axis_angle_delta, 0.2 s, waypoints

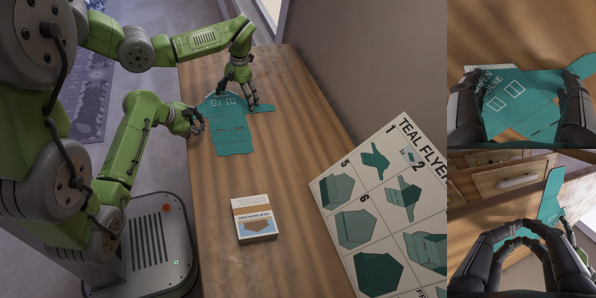R 318 105 778, 57 34 -75, 9 88 47, 0, tips 18 -4 146, 18 7 147, -18 6 147, -18 -5 147. L 494 224 755, 1 0 -100, 61 -79 0, 126, tips 18 75 147, 18 -74 147, -18 -74 147, -18 75 146. Base. Camera 220 -500 1406, 19 60 -78, 96 -28 1

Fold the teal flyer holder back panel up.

right position: 0.0 0.0 0.0; thumb: 0.0 1.0 -0.5; index: 0.0 -1.9 -0.9; middle: 0.0 -1.8 -1.0; ring: 0.0 1.8 -1.0
left position: -0.4 0.1 -0.4; rotation: -0.54 0.78 0.31 0.3; thumb: 0.0 -0.2 0.1; index: 0.0 0.1 0.0; middle: 0.0 0.1 0.0; ring: 0.0 -0.2 0.1
base: 0.0 0.0 0.0
